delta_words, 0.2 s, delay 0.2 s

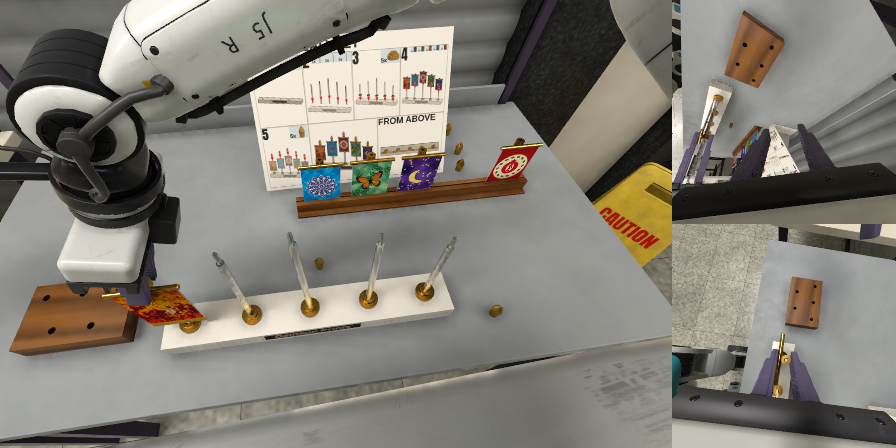R -237 357 158, -34 94 -5, -14 0 99, 22. L -472 288 243, 45 74 50, -75 0 66, 51. Base. Head -10 55. Camera 551, 0 82 57, 100 0 0

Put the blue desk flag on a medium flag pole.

R right 0 open 24 B500500500
